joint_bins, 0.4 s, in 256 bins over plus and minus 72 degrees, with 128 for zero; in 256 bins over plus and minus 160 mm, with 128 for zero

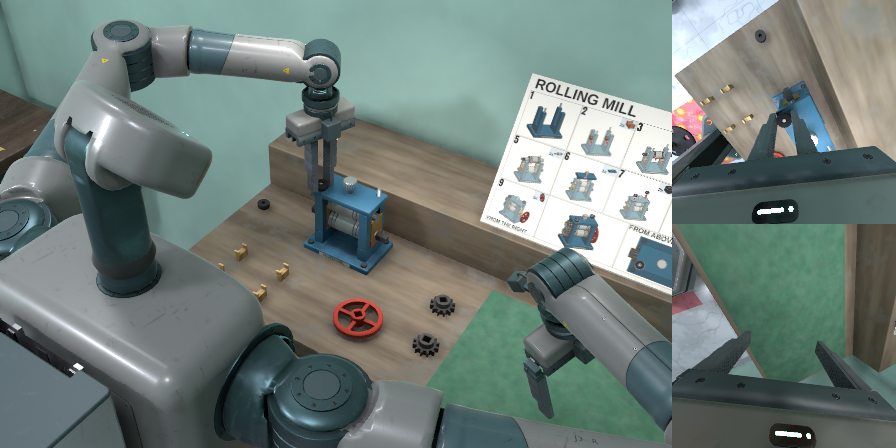R joints 90 74 -91 131 -111 92 -5, 505 -434 118, 25 -23 -94, 85 -42 33, 120. L joints 102 30 -101 90 -80 85 127, 665 160 165, 0 0 -100, 93 -36 0, 27. Torso joints 701. Base. Camera -285 -491 1008, 65 42 -64, 55 -84 1

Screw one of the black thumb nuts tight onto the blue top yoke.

128 128 128 128 128 128 128 239 125 129 133 128 125 131 48 0 128 128 128 128
